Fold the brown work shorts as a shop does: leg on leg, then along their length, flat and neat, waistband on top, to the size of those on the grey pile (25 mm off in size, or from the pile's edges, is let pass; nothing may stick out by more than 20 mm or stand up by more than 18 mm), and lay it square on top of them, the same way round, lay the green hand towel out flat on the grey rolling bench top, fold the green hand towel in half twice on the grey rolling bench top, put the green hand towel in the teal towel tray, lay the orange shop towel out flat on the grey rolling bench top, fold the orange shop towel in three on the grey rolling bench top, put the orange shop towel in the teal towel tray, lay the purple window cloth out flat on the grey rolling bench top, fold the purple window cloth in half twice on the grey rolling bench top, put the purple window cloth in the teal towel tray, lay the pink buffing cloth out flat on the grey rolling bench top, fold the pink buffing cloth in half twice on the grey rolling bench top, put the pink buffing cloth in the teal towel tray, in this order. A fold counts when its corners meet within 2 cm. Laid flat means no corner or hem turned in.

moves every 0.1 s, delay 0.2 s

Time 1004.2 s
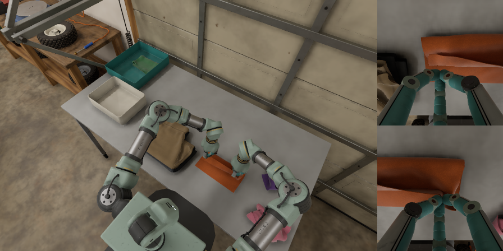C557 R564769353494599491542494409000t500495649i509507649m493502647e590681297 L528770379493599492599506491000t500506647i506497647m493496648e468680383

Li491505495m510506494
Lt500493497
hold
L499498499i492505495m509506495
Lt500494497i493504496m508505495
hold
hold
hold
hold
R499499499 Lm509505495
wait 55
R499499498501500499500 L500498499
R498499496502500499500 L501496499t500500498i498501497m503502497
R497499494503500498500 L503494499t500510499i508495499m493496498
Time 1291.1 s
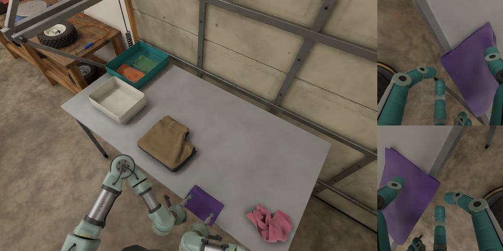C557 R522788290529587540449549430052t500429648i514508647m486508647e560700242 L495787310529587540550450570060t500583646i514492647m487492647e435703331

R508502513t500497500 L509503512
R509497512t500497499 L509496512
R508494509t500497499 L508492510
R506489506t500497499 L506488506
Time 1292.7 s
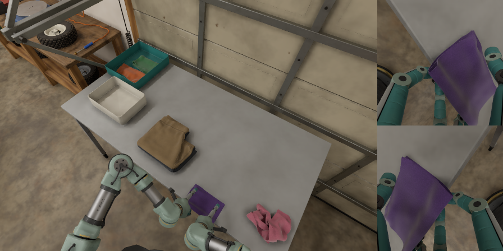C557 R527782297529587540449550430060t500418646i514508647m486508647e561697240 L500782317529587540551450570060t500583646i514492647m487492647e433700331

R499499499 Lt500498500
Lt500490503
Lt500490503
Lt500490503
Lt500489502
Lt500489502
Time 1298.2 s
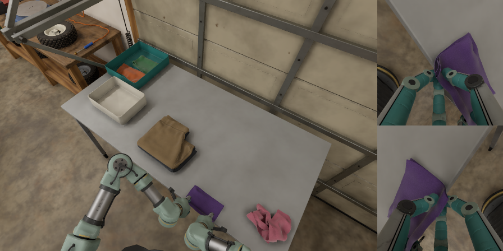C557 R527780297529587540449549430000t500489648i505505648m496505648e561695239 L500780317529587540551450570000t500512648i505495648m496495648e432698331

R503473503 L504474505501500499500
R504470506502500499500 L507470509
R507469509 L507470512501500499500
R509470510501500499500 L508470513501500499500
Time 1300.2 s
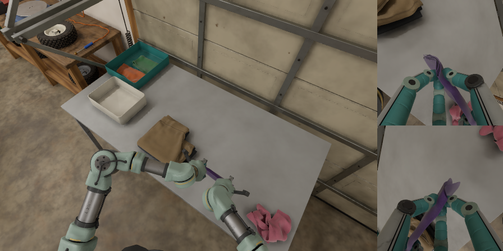C557 R547734329533581549449559437000t500489648i505505647m496505648e554677237 L520733349536581546550441564000t500512648i505495648m496495648e428679326

R512487535504503500500 L513488538503503498500
R512490536503503500500 L512489538502503498500
R511491537503503500500 L513491539502503498500
R511492537503502500500 L513492539502503498500
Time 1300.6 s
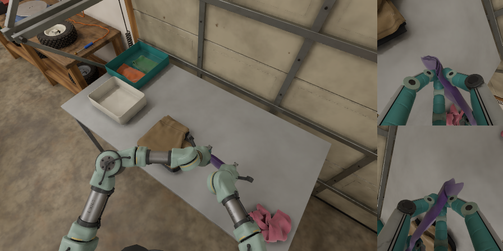C557 R552729343534579551447561441000t500489648i505505647m496505648e547680246 L525729364540579547551439560000t500512648i505495648m496495648e432682326

R509493533503502500500 L513494537502503499500
R508494527503502499500 L511495531502503499500
R506495520 L509497524
R504497512502501499500 L505498515
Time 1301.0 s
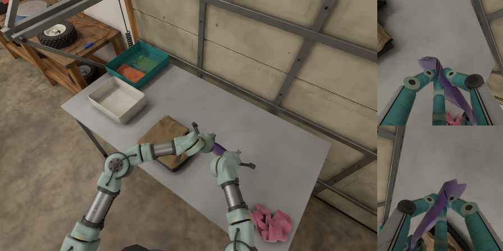C557 R555727357535578552445562444000t500489648i505505647m496505648e537686256 L530727379542578546553437557000t500512648i505495648m496495648e440687325

L503498506501500499500
hold
L500498498
hold
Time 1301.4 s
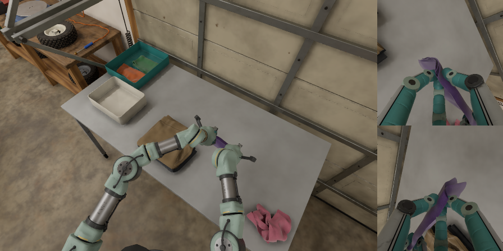C557 R557726362537577553445564446000t500489648i505505647m496505648e532689260 L532726384544577546553436556000t500512648i505495648m496495648e444689324

hold
hold
hold
R499499496 L499499496
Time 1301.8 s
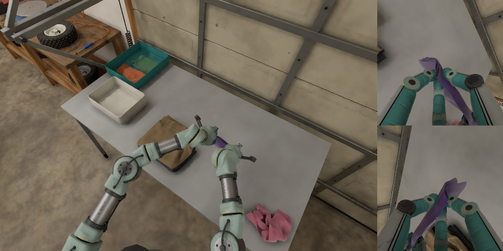C557 R557726362537576553445564446000t500489648i505505647m496505648e532689260 L533726385544577547553436556000t500512648i505495648m496495648e444690324

hold
hold
hold
hold
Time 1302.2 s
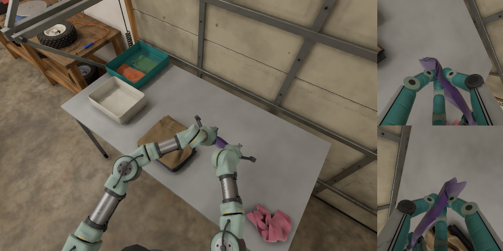C557 R557726362537576553445564446000t500489648i505505647m496505648e533688260 L533726384544577547553436556000t500512648i505495648m496495648e444689324

hold
R499499497
hold
hold
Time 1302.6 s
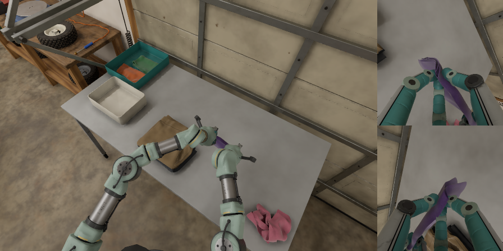C557 R557726362537576553445564446000t500489648i505505647m496505648e533688260 L533726384544577547553436556000t500512648i505495648m496495648e444689324

hold
hold
hold
hold
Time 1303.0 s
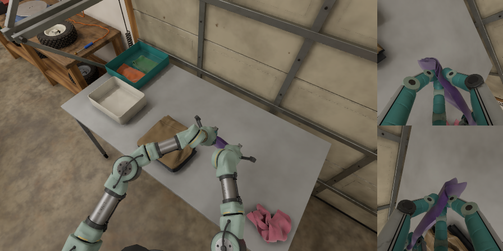C557 R557726362537576553445564446000t500489648i505505647m496505648e533688260 L533726384544577547553436556000t500512648i505495648m496495648e444689324

hold
hold
hold
hold
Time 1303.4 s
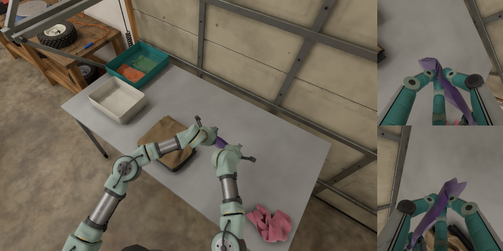C557 R557726362537576553445564446000t500489648i505505647m496505648e533688260 L533726384544577547553436556000t500512648i505495648m496495648e444689324

B501503500
B503508501
B505514501
B507519502
R497499500500500500500 B509524503
R497499499 B511529504
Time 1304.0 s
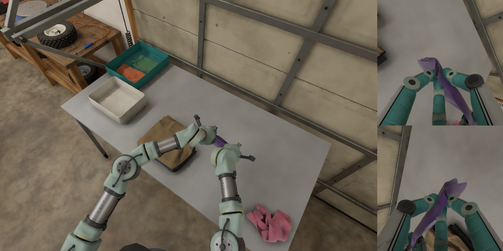C557 R555726365536576553445564446000t500489648i505505647m496505648e530688264 L530726387544577547553436556000t500512648i505495648m496495648e441690328

B513535504
B515540504
B517544504
L497499500 B518548505
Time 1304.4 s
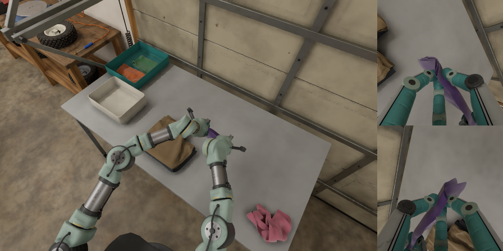C557 R545726377536576554445564446000t500489648i505505647m496505648e521688277 L521726399543577547552436556000t500512648i505495648m496495648e431690340

B520552506
B521556506
B523560506
B524563506
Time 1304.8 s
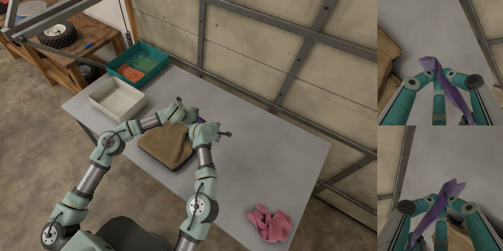C557 R531726397535576554446564445000t500489648i505505647m496505648e508688297 L506726419542577548551436557000t500512648i505495648m496495648e417689359

B525566507
B525568508
B526570508
B527571507
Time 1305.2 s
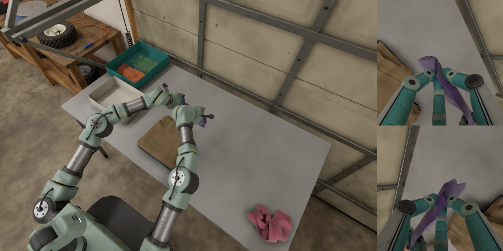C557 R511726422534576555447564444000t500489648i505505647m496505648e490688322 L486726443542577549550436558000t500512648i505495648m496495648e398689382

B527573507
B527574508
B528574508
B528574508
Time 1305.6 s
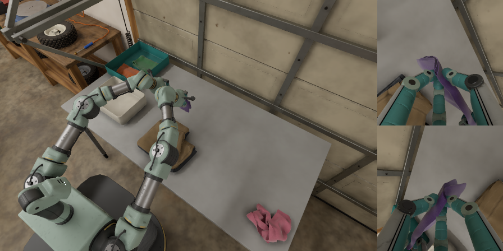C557 R489726449533576555448564443000t500489648i505505647m496505648e469688349 L463726470541577550549436559000t500512648i505495648m496495648e376689407

B527573508
B527573508
B527571507
B526569507
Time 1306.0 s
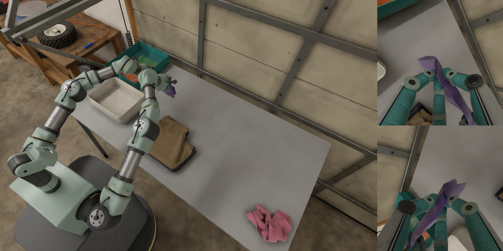C557 R465726477532577556450564442000t500489648i505505647m496505648e448688377 L439727498540577550547436561000t500512648i505495648m496495648e353689432

B525567507
B524565507
B523562507
B522559506
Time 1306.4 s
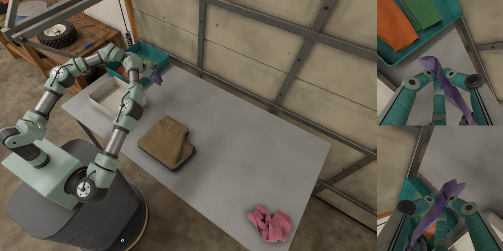C557 R443726503531576557451564441000t500489648i505505647m496505648e428688401 L416726522538577551546436561000t500512648i505495648m496495648e332689455

B521555506
B519551505
B518546505
B516542504
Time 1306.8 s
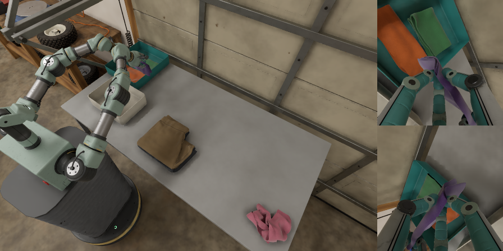C557 R423726524530576557452564440000t500489648i505505647m496505648e411688421 L396726543538577552545436562000t500512648i505495648m496495648e314689474

B514538504
B512533504
B511528503
B509522502
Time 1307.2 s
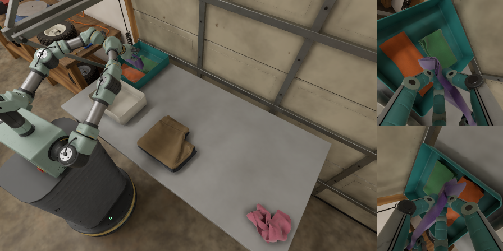C557 R409726539529576558453564439000t500489648i505505647m496505648e400688435 L382726557537577552544436563000t500512648i505495648m496495648e302689486

B506517502
B504511502
B502506501
hold
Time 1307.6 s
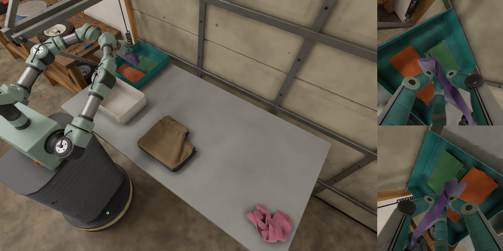C557 R402726546528577558453564439000t500489648i505505647m496505648e394688442 L375727565537577553544436563000t500512648i505495648m496495648e296689492

hold
hold
hold
hold
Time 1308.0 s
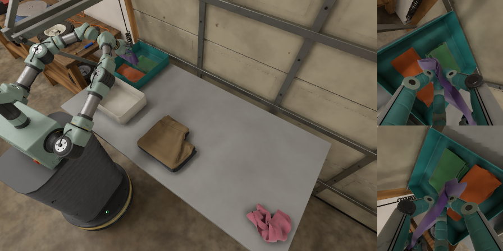C557 R401726547528576558453564439000t500489648i505505647m496505648e393688442 L374726565536577553544436563000t500512648i505495648m496495648e295689492

hold
hold
hold
hold
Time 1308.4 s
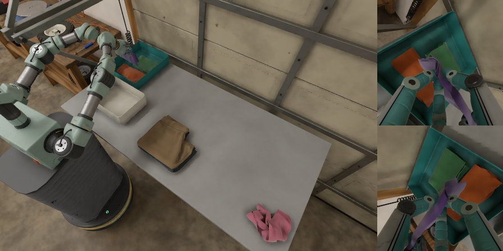C557 R401726547528576558453564439000t500489648i505505647m496505648e393688442 L374726565536577553544436563000t500512648i505495648m496495648e295689493

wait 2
B501500499
B506499496
B513497492
B517496490
B512497493
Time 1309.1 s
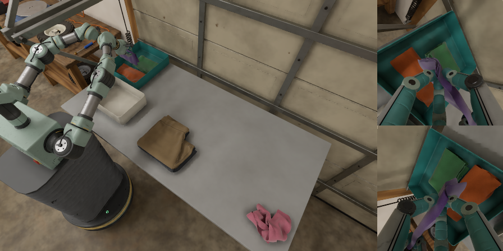C557 R403725547529576558453564439000t500489648i505505647m496505648e395688443 L376726566537576553544436563000t500512648i505495648m496495648e298690495

hold
R496495494
hold
hold
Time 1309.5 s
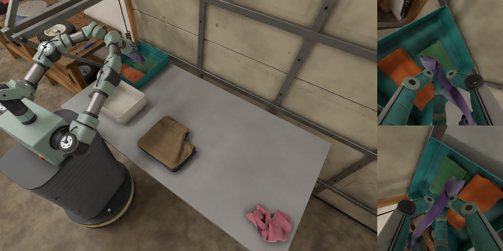C557 R410727550529577557451563440000t500489648i505505647m496505648e399688444 L384728569537577552545436562000t500512648i505495648m496495648e301689497

hold
hold
hold
hold
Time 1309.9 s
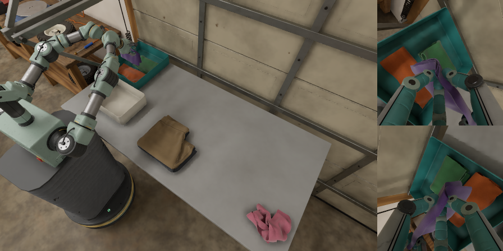C557 R409726549530576557452564440000t500489648i505505647m496505648e398689445 L382726568538577552545436562000t500512648i505495648m496495648e302690497

hold
hold
hold
hold
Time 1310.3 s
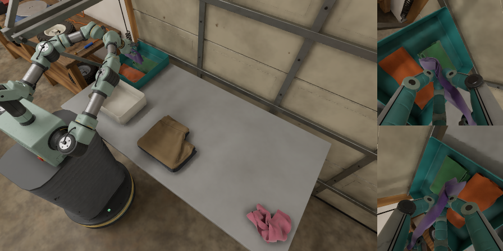C557 R409726549530576557452564440000t500489648i505505647m496505648e398688444 L382726568538577552545436562000t500512648i505495648m496495648e302689497

hold
hold
hold
hold
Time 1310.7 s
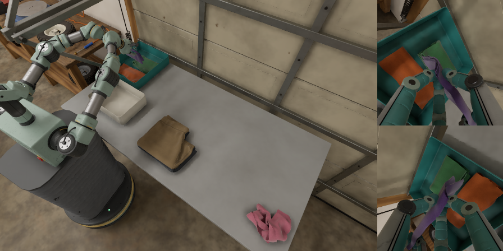C557 R409726549530576557452564440000t500489648i505505647m496505648e398688444 L382726568538577552545436562000t500512648i505495648m496495648e302689497

hold
hold
hold
hold
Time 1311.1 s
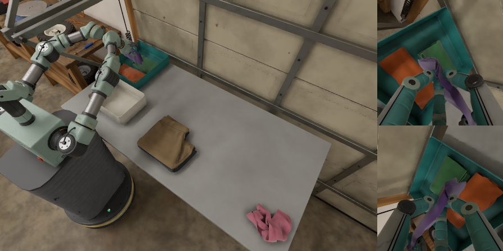C557 R409726549530576557452564440000t500489648i505505647m496505648e398688444 L382726568538577552545436562000t500512648i505495648m496495648e302689497

hold
hold
hold
hold
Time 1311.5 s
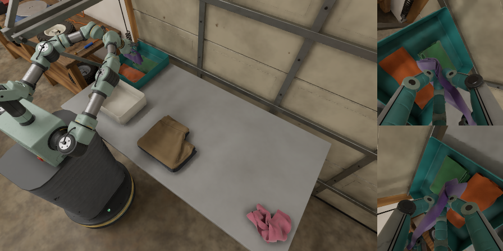C557 R409726549530576557452564440000t500489648i505505647m496505648e398688444 L382726568538577552545436562000t500512648i505495648m496495648e302689497

hold
hold
hold
hold
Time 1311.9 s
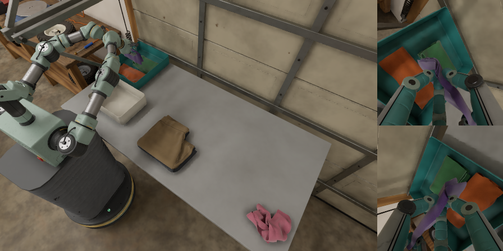C557 R409726549530576557452564440000t500489648i505505647m496505648e398688444 L382726568538577552545436562000t500512648i505495648m496495648e302689497

hold
hold
hold
hold
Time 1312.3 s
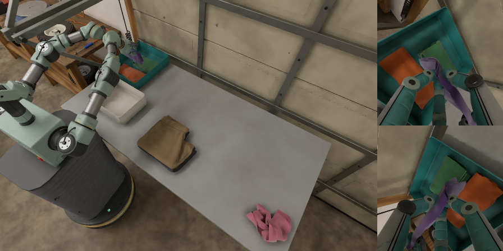C557 R409726549530576557452564440000t500489648i505505647m496505648e398688444 L382726568538577552545436562000t500512648i505495648m496495648e302689497

hold
hold
hold
hold
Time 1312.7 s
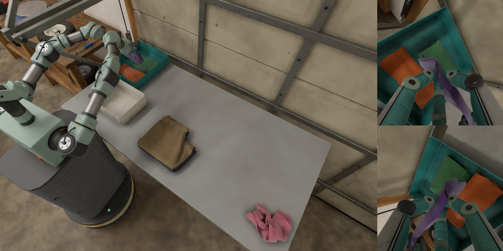C557 R409726549530576557452564440000t500489648i505505647m496505648e398688444 L382726568538577552545436562000t500512648i505495648m496495648e302689497

hold
R502501500502500499500 L501500500502500499500
R504503503504500498500 L504502504503500498500
R507507507506500497500 L507506508505500496500
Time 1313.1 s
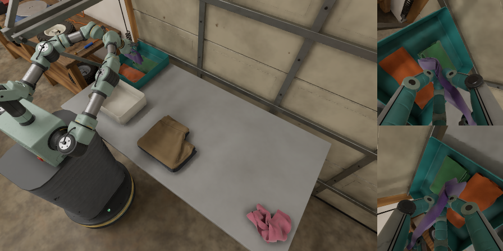C557 R409726549530576557452564440000t500489648i505505647m496505648e398688444 L382726568538577552545436562000t500512648i505495648m496495648e302689497

R509509510507500496500 L510509512507500495500
R512511513509500496500 L511512514509500493500
R512513515511500495500 L512513516510500493500
R513515515511500495500 L513514516510500492500
